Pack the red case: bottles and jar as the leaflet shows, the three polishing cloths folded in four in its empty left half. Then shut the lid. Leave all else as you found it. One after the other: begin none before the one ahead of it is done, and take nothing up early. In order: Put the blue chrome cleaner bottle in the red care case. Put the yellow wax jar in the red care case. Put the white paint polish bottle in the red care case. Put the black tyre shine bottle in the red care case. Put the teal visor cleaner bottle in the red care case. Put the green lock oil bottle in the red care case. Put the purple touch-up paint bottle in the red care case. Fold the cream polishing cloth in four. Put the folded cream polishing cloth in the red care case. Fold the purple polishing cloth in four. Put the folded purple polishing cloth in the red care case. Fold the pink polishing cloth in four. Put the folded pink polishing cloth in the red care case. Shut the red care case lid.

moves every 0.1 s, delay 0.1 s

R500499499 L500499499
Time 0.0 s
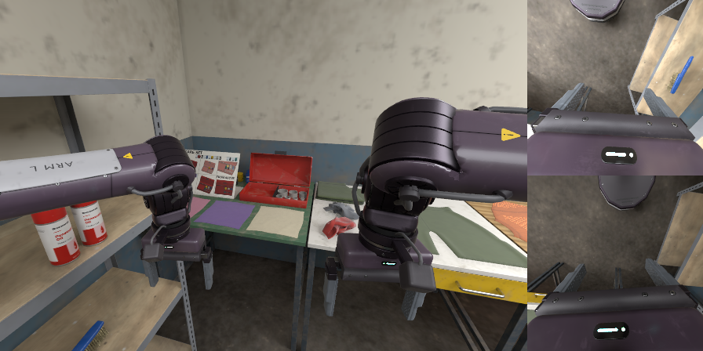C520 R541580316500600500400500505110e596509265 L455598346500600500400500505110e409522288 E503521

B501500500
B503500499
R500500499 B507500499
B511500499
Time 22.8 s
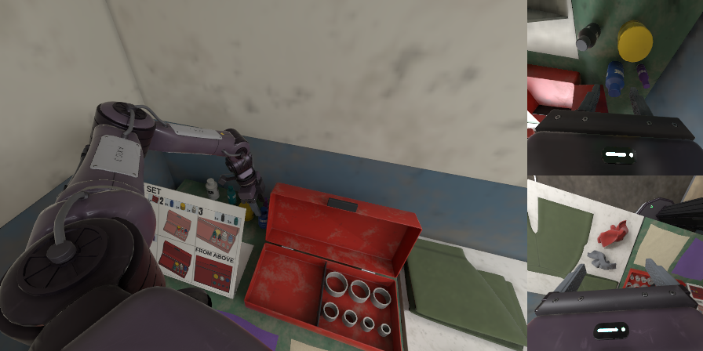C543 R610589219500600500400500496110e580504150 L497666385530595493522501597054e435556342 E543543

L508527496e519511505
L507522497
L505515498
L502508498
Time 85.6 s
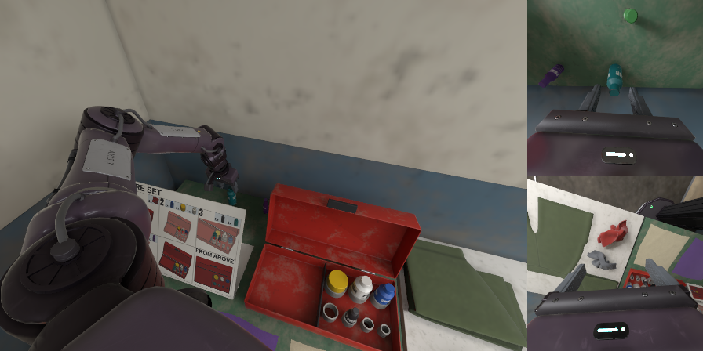C543 R610590219500600500400500496110e581504150 L465668412511597523408501539052e430557339 E543543

L503520503
L503521504
L503519504
L501511502
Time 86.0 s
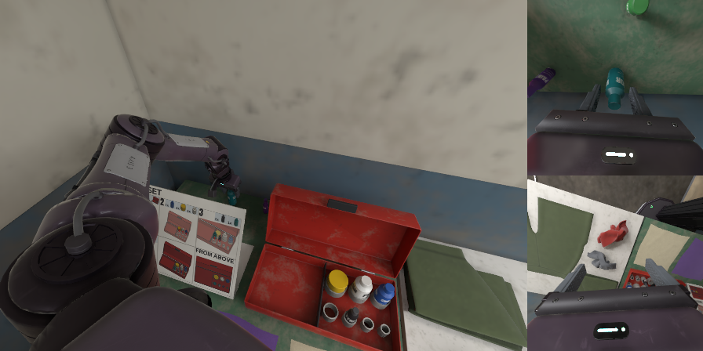C543 R610590219500600500400500496110e581504150 L466678414511597523408501539052e438563342 E543543

hold
L500498498
hold
L500498499500500500469
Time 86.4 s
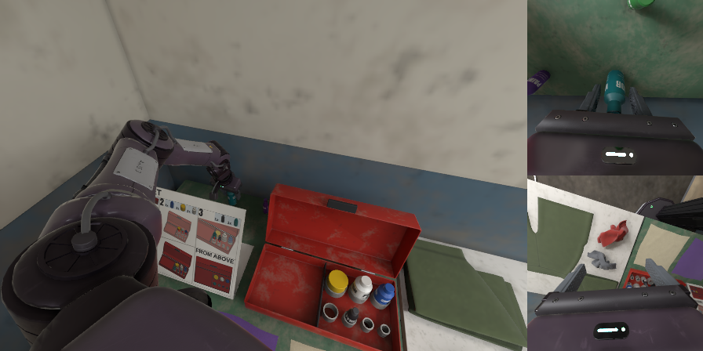C543 R609590219500600500400500496110e581504150 L467681415511597524408501539052e440566342 E543543

L500499499
hold
hold
hold
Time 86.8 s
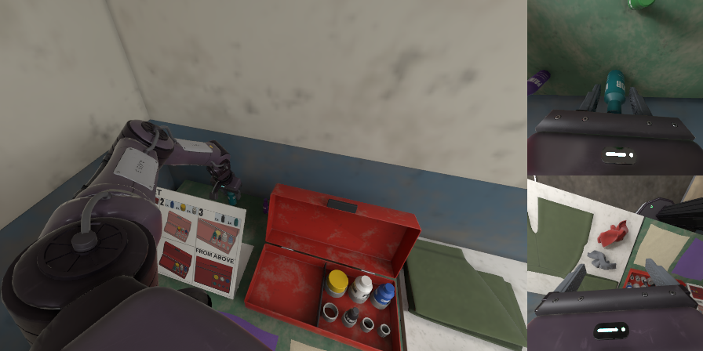C543 R610590219500600500400500496110e581504150 L467681415511597523408501539052e440566342 E543543

hold
hold
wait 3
L501498498
hold
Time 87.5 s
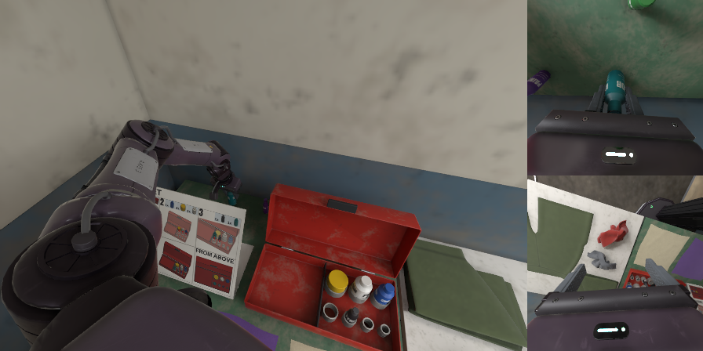C543 R610590219500600500400500496110e581504150 L467681415511597523408501539033e440566342 E543543

hold
hold
L499487498
L499475497
L499462495501499501500
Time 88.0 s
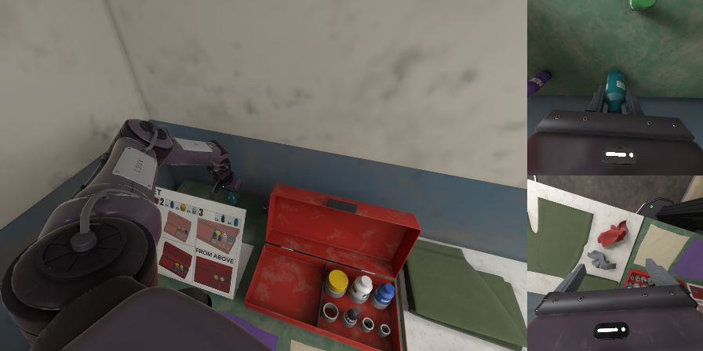C543 R610590219500600500400500496110e581504150 L467680415511597523408501539033e439564342 E543543

L500454493
L502450490
L503451485
L504453482
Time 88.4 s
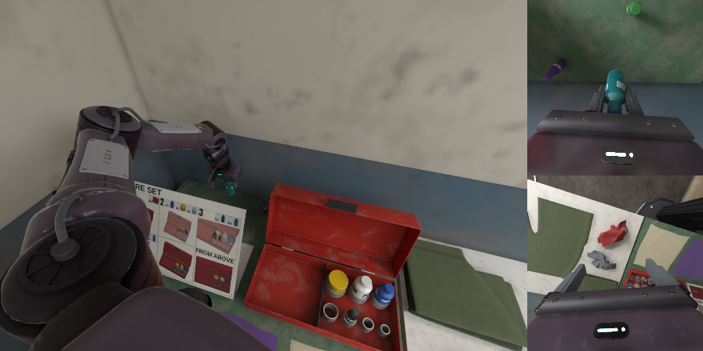C543 R609590219500600500400500496110e581504150 L467660412510596525408500538033e428556338 E543543

L505454480499501500500
L509456477499503500500
L512458475500505500500
L516462471500509500500
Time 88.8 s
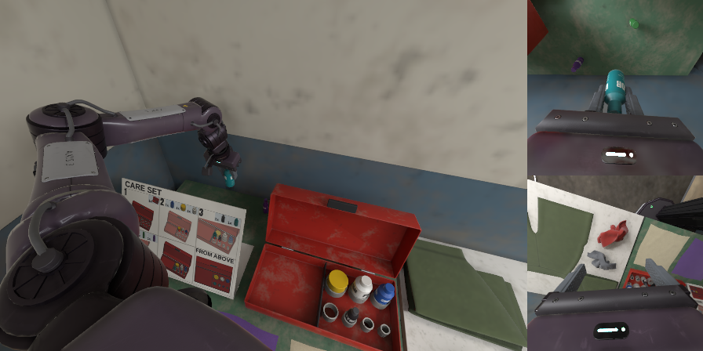C543 R610590219500600500400500496110e581504150 L470641404511596524408500540033e417552332 E543543

L520465468500512500500
L522466467500513501500
L523467466499513501500
L523470466499513500500
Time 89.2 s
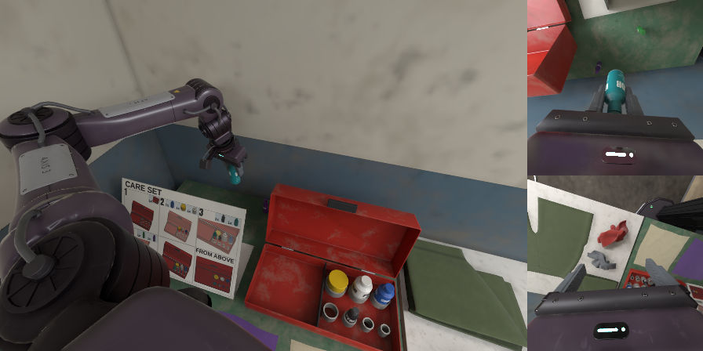C543 R610590219500600500400500496110e581504150 L477627393514596523415499552033e412551328 E543543

L524474465499514500500
L526483462499513500500
L527493459499512500500
L528500458500513500500
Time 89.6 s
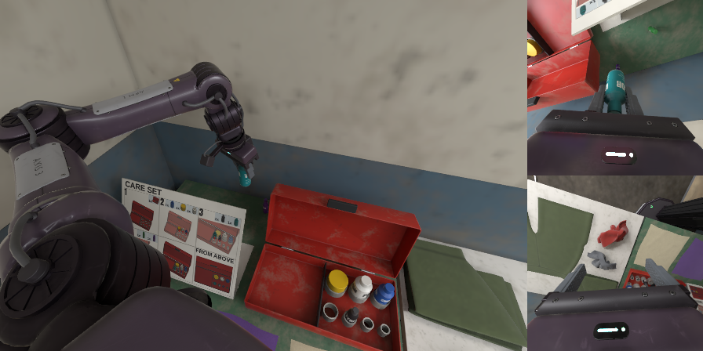C543 R610590219500600500400500496110e581504150 L488614376518597519429499570033e412551328 E543543

L529502457500513499500
L529503457499512500500
Re500500501 L528504457499512500500e515491511
L529506458500512500500
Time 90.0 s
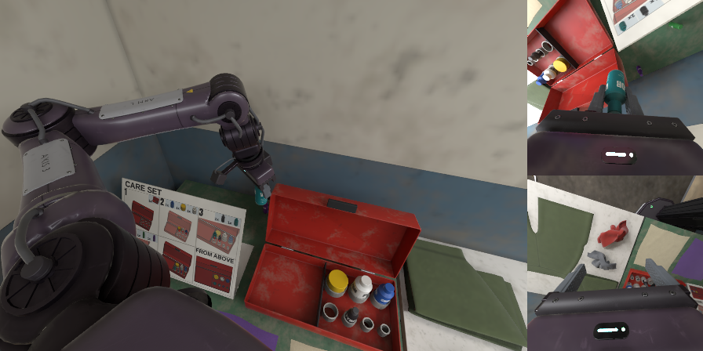C543 R610590219500600500400500496110e581504150 L501615358521597515443499582033e416550331 E543543

L529507461500512499500
L529514462499512500500
L530518465500511500500
L531520465500511499500
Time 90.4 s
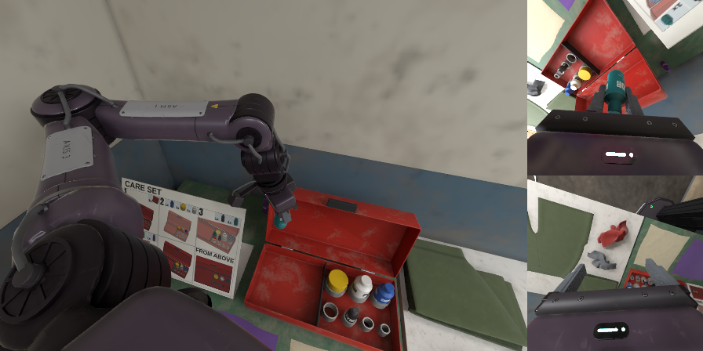C543 R610590219500600500400500496110e581504151 L512618343523597512457500590033e425546337 E543543

L531520466500511499500e540495515
L530520466500511500500
L530519467500511500500
L530520466500511499500
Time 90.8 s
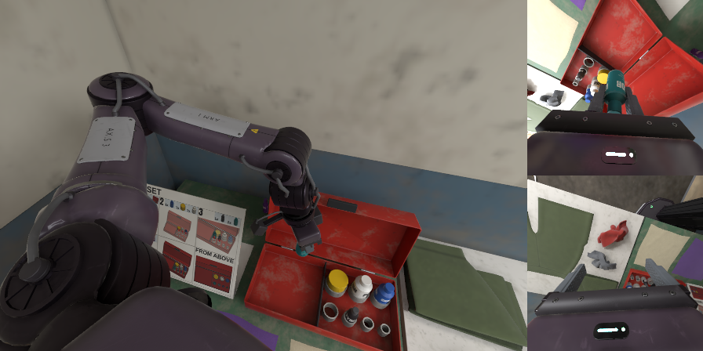C543 R610590219500600500400500496110e580504150 L528628326525597507475499597033e443544344 E543543

L530521467500511499500
L527523470500510500500
L524527474500509500500e541511499
L517534482500506499500e530517498
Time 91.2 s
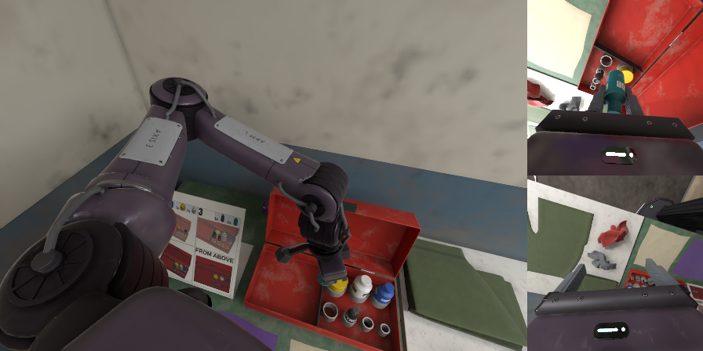C543 R609590219500600500400500496110e580504150 L541638312525597503491499600033e464548347 E543543

L510541491e520522498
L505546496e515525497
L504546499e513527495
L503538500e509522496
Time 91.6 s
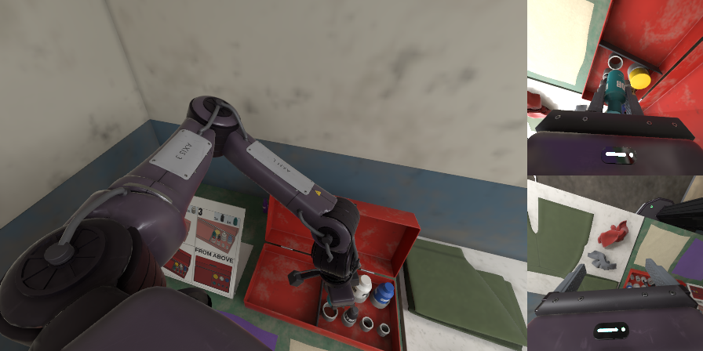C543 R609590219500600500400500496110e580504150 L547656307526597501496499600033e475557346 E543543

L501527500e507515496
L499513500
L498503500
hold
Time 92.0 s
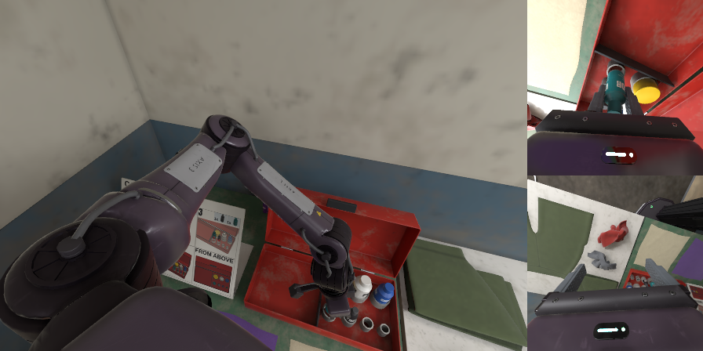C543 R609590219500600500400500496110e580504150 L549669306526597502496499600033e478564344 E543543

hold
hold
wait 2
L499500500
L498500501
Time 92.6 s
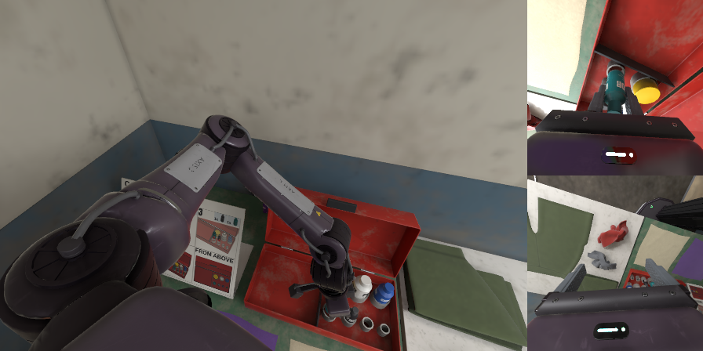C543 R609590219500600500400500496110e580504150 L549669306526597502496499600033e478564344 E543543

hold
hold
hold
L499500500
L499502500499500500500
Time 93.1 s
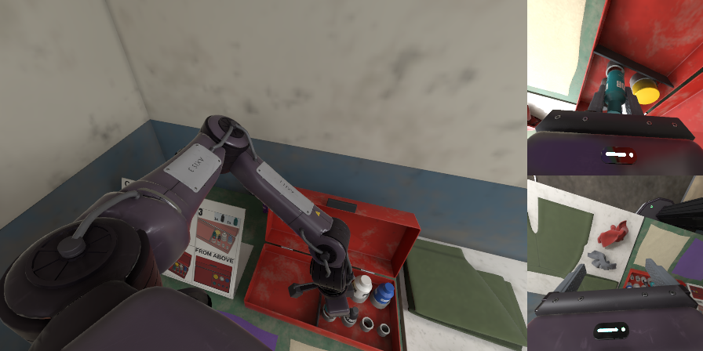C543 R609590219500600500400500496110e580504150 L548669307526597502496499600033e478564344 E543543

L499504499
L499505500
L499505500
L499504500
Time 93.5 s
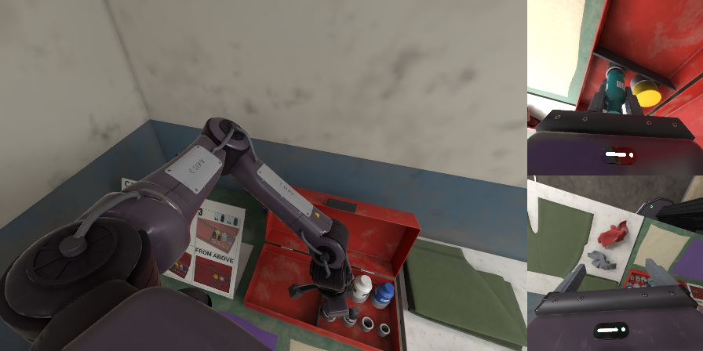C543 R609590219500600500400500496110e580504150 L549672307526597501496500600033e478565344 E543543

L498504500
L498504499
L498505500
L499505500
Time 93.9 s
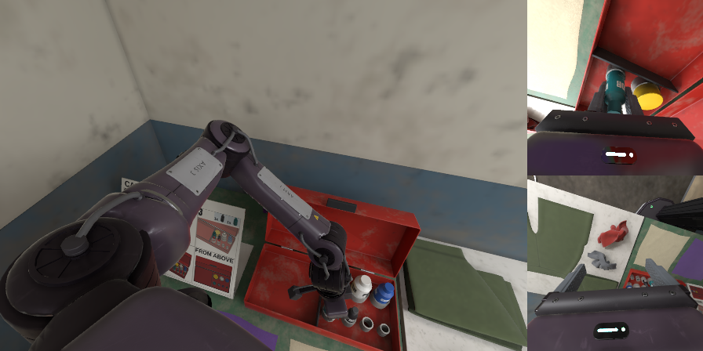C543 R609590219500600500400500496110e580504150 L548674306526597501496500600033e478566344 E543543

L499504500
L499504500
L498504500
L498504500
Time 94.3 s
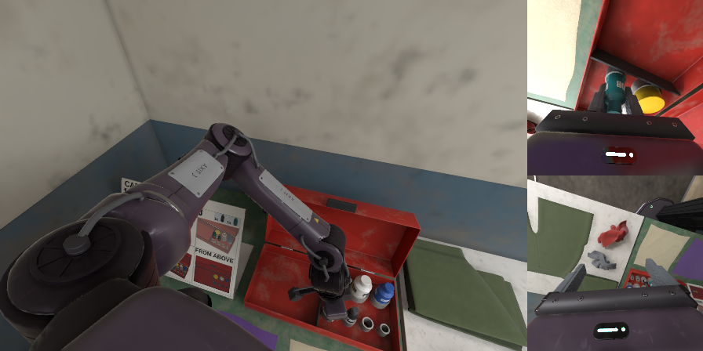C543 R609590219500600500400500496110e580504150 L549676306526597501496500600033e479568343 E543543

L498505500
L498505500
L499504500
L499504500
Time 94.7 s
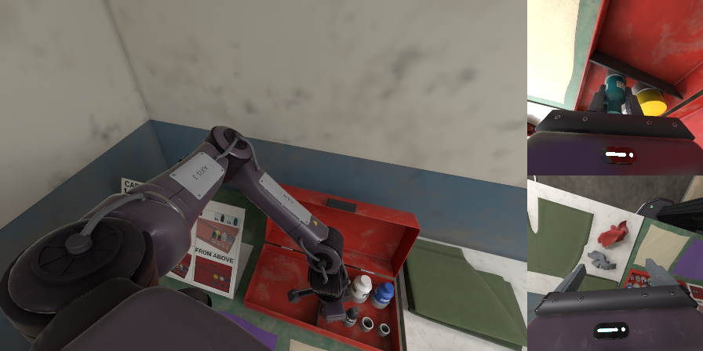C543 R609590219500600500400500496110e580504150 L548678306526596501496500600033e479569343 E543543

L499503500
L498501500
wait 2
L498501500500500500514
L498501500500500500511
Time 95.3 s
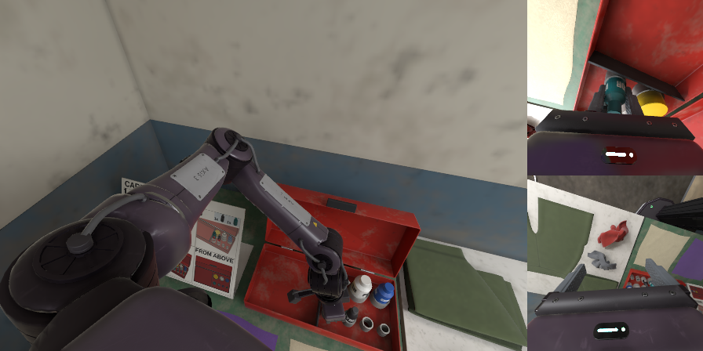C543 R609590219500600500400500496110e580504150 L549679307526597501496500600033e479570343 E543543

hold
hold
L500499500
hold
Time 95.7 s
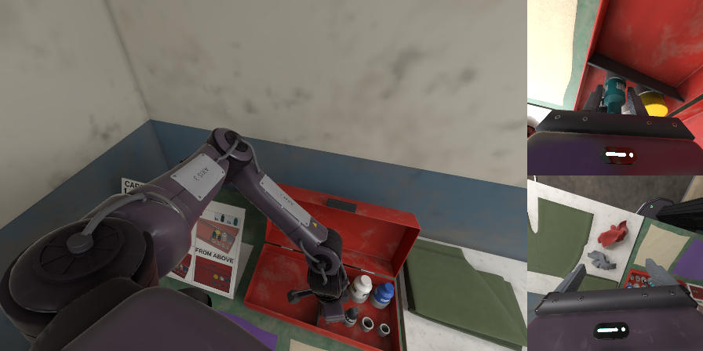C543 R609590219500600500400500496110e580504150 L548680307526597501496500600044e479570342 E543543

hold
hold
L496488500e499492502
L493476500e494484505
L489464501e488479506
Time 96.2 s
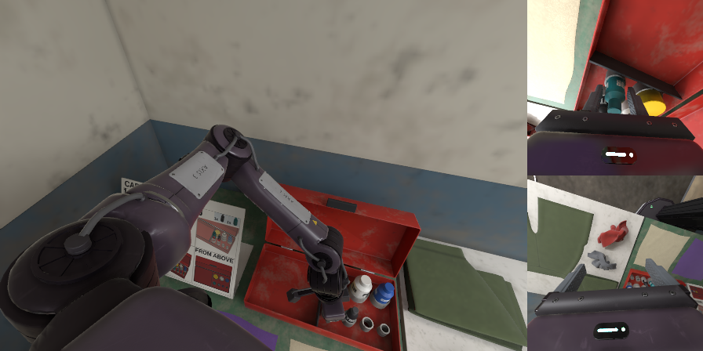C543 R609590219500600500400500496110e580504150 L548676307526597501496500600044e479569343 E543543

L486457502e482476507
L483456508500501501500e477474507
L482457515500502502505e474473506
L481459521500504502500
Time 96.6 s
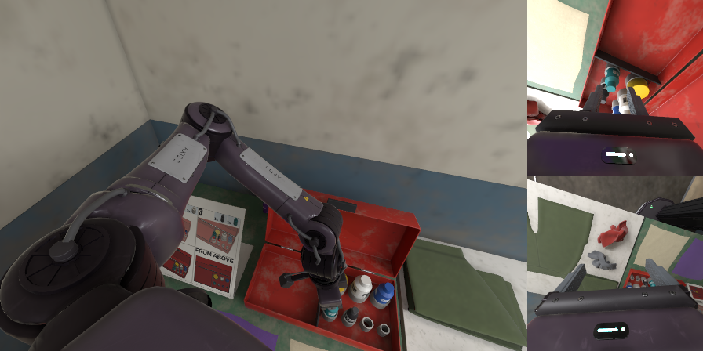C543 R609590219500600500400500496110e580504150 L542658309526597501497500600044e470558346 E543543

L480462524500504503500
L477465527500504502500
L474469529500504502497
L472472530500504501500
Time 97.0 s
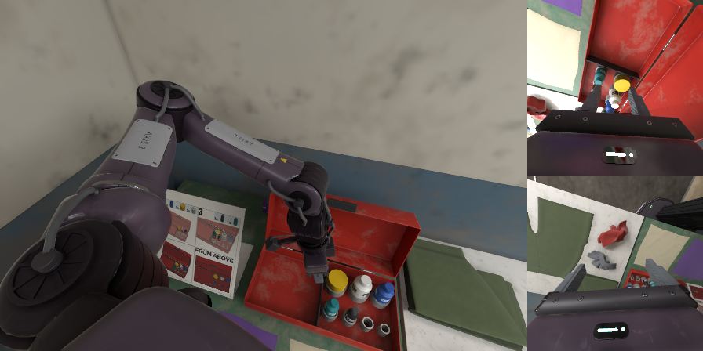C543 R609590219500600500400500496110e580504150 L533642320523597499503500600049e455548347 E543543

L471474532500504501500e461490490
L471475532500504501500
L472476533500504501500
L471476533500504501500
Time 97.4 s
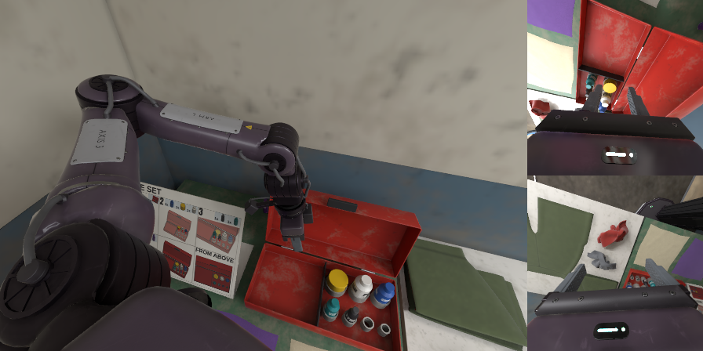C543 R610590219500600500400500496110e580504150 L521630334522598498510500600046e436544342 E543543

L471476532500504501500
L471477532500503501500
L470479533501503501505
L468487534501504501500
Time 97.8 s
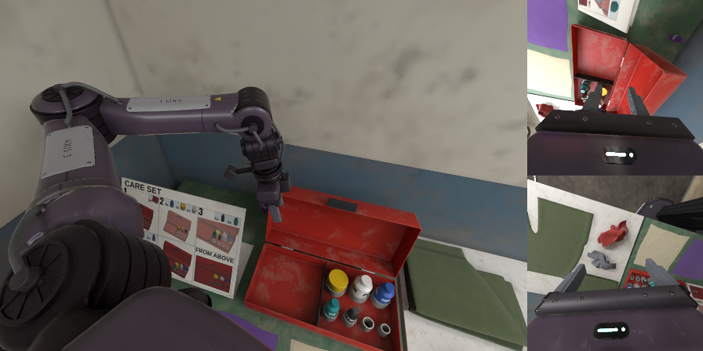C543 R610590219500600500400500496110e580504150 L508620349521598496515500599046e423545336 E543543

L467494534500505501503
L466499534500505501500
L466502535501504501500
L465502535501504502500e495498496
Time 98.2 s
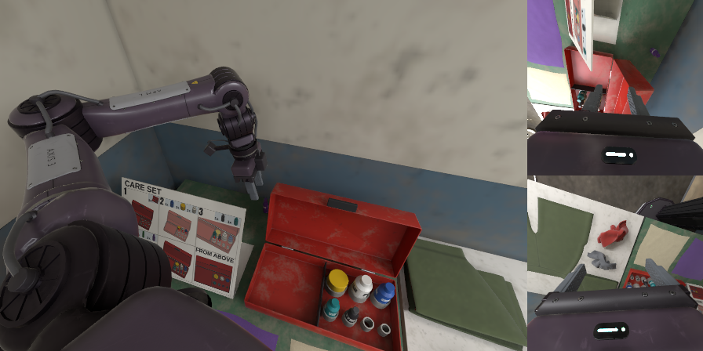C543 R610590219500600500400500496110e581504150 L493618364520598495522501597046e417548332 E543543

L465502535501504502500e499493498
L465502535501504501500e502492500
L465502534501505501500e505493503
L466503533501505501500e508493505
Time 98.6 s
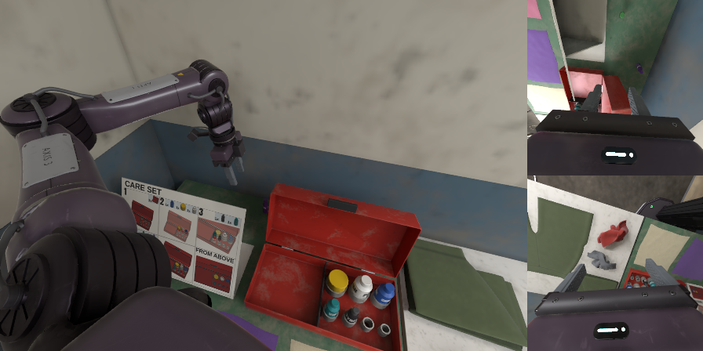C543 R610590219500600500400500496110e581504150 L478619380518598494529500596049e416547331 E543543

L467508531501504502500
L469518523
L472528515501501501500
L473536510
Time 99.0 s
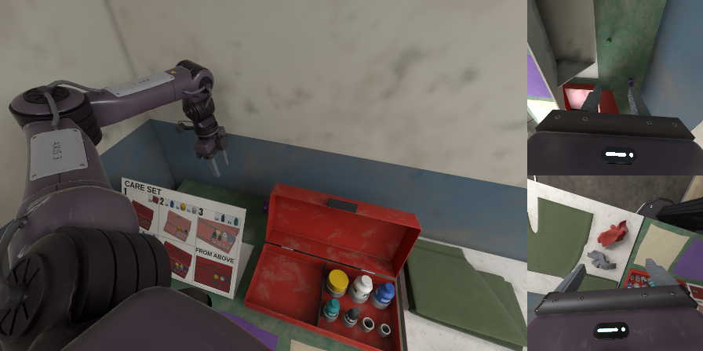C543 R610590219500600500400500496110e581504150 L464625393516598494533501594049e418545332 E543543

L474539508
L476541505e505512504
L479542503e506515504
L486543497e503514504
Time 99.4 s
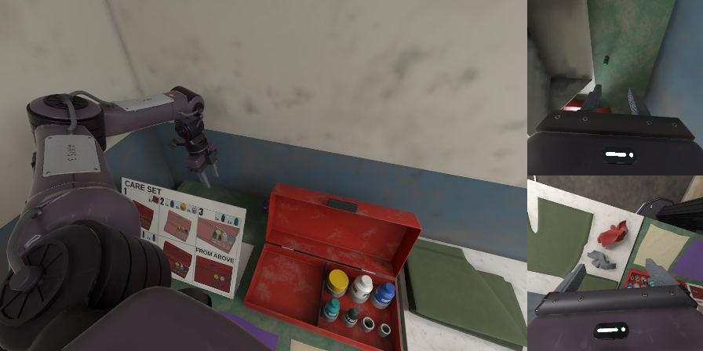C543 R610590219500600500400500496110e581504150 L453643396516599494534501594049e420549334 E543543

L493542492
L498535490
L501524491
L501512494
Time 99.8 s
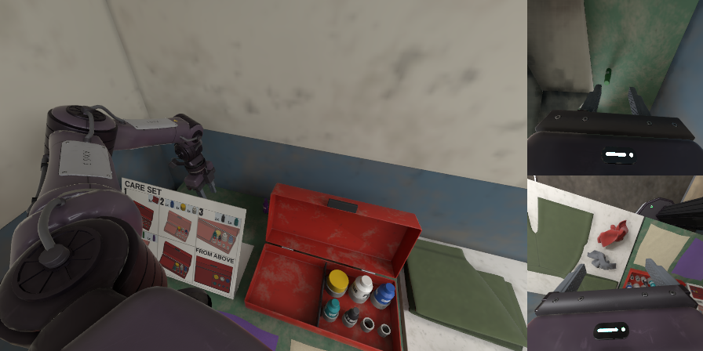C543 R610590219500600500400500496110e581504150 L450661394516599494534500594049e421554335 E543543

L500503497500500499500
hold
hold
hold
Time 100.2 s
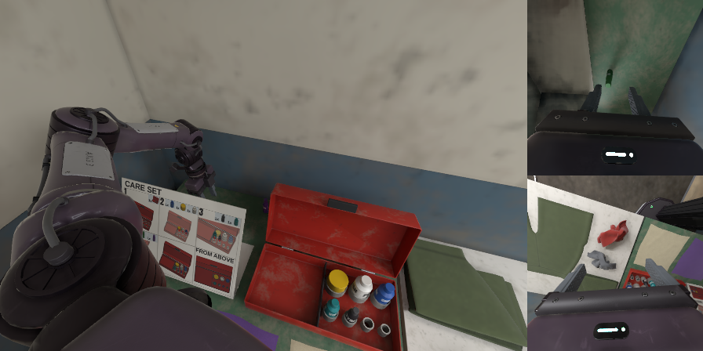C543 R610590219500600500400500496110e581504150 L450663393517598494534500594049e421555335 E543543

hold
hold
L501498498
hold
L501498498
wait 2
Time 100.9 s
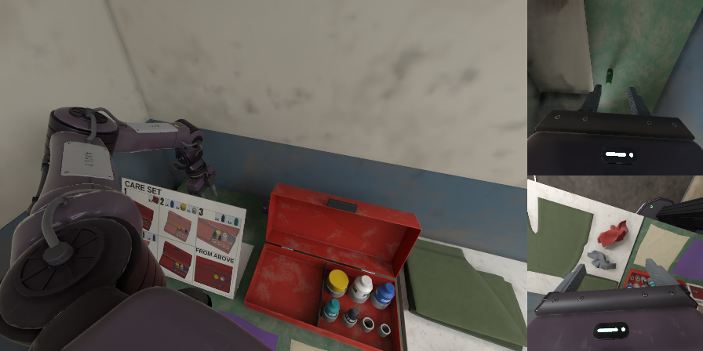C543 R610590219500600500400500496110e581504150 L450663393517598494534500594049e421555335 E543543

L501502497500500501503
L501506495500500501494
L502510493
L503512491501500500490
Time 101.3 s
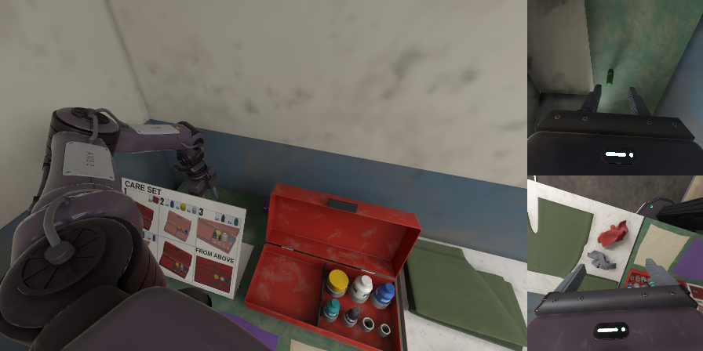C543 R610590219500600500400500496110e581504150 L451665392516599494534501594049e422555335 E543543

L504513491
L503514492500500500496
L503515494
L502515496
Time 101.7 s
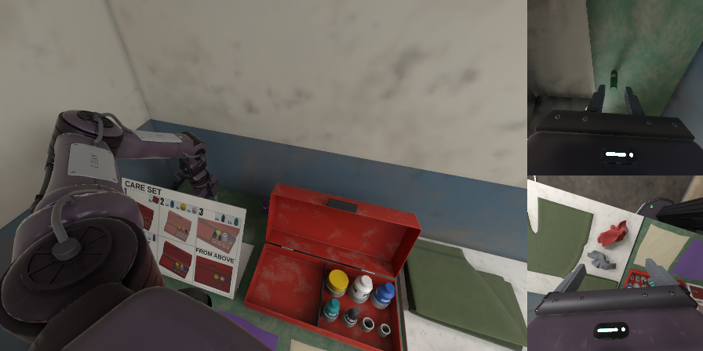C543 R610590219500600500400500496110e581504150 L452672389516599494534500594035e422557335 E543543

L502512497
L501508498
L500503498
L500500498501500500503
